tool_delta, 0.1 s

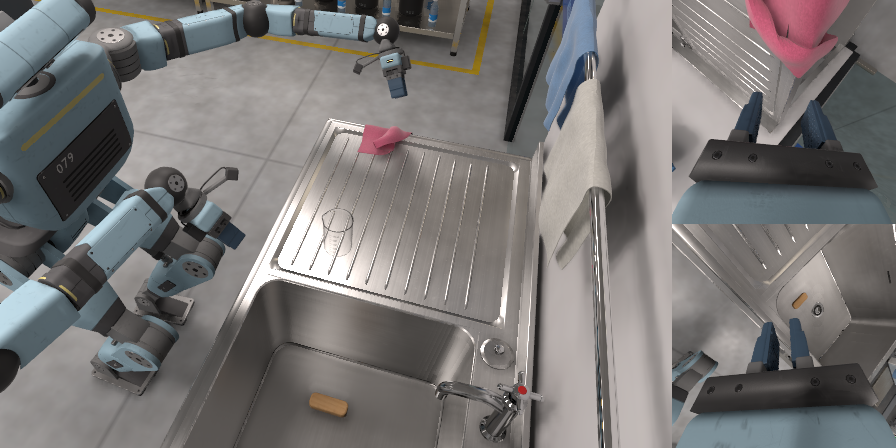R -211 796 634, 61 79 -7, 57 -50 -65, 17. L 184 828 1192, 24 74 -63, 26 57 78, 50. Camera 1831, 0 76 65, 100 0 0

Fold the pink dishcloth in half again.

R500500500500500500500 L507477505481520513500
